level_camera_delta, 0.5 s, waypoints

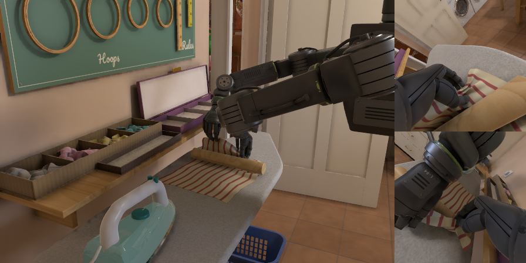R 68 402 1188, 0 100 0, -50 0 -87, 0, tips 12 44 100, 18 47 106, 3 47 106, -10 40 103, -24 41 92. L 168 462 1147, -5 99 -9, -50 -10 -86, 20, tips 13 -23 104, 17 -55 105, 3 -57 105, -11 -55 102, -23 -57 92. Base. Camera 1366, 0 30 95, 100 0 0

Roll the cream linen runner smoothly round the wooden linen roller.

R500500500499501501500t507530476i498474486m501485492r499501500l500501500 L499499498500500500480t502481494i500512497m500509499r500508500l500508500
